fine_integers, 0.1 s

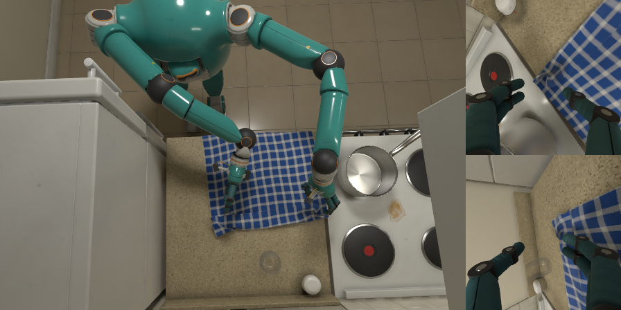R 650 161 115, 84 -27 -47, -46 8 -88, 60, tips 0 -39 146, 12 38 147, -12 38 147. L 659 472 118, 45 13 -88, -61 -68 -41, 60, tips 0 39 145, 12 -38 147, -12 -38 147. Camera 684 184 1152, -19 0 -98, 4 100 -1
64952,16112,11538,-14068,18016,-11405,5966,0,-3885,14589,1151,3789,14655,-1152,3792,14696,65858,47156,11824,-25710,10686,-5419,6015,0,3942,14549,1152,-3759,14665,-1151,-3807,14670

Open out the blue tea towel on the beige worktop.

64544,16235,12126,-14255,18074,-11384,6031,0,-3996,14561,1151,3823,14659,-1151,3805,14691,63174,47020,12186,-25680,12377,-4561,6025,0,3992,14512,1151,-3756,14627,-1151,-3877,14589
